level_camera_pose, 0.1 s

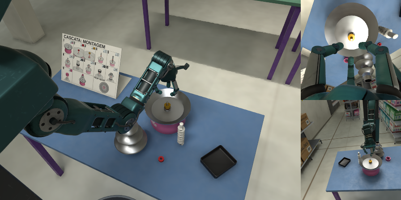R 19 825 773, 0 100 0, -27 0 -96, 46, tips 0 -31 152, 27 16 153, -27 16 152. Camera 1781, -5 75 65, 100 7 0
R505706443500600500473500404046t500500500i500500500m500500500

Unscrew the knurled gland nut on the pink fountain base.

R505711443500600500473500404045m500501500
